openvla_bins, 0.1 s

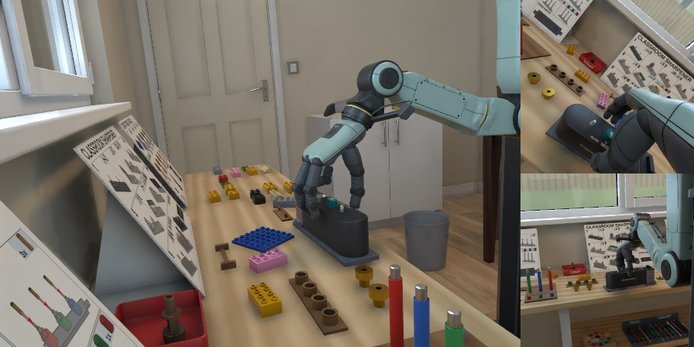R 144 61 797, 9 97 21, -95 14 -28, 72, tips 20 11 148, 31 102 150, 8 102 150, -14 48 79. Base. Camera 325, -9 -97 -21

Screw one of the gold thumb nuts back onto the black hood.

127 120 126 129 129 128 161 128 128 128 128 128 128 128 128 128 128 128 128 128 128 128
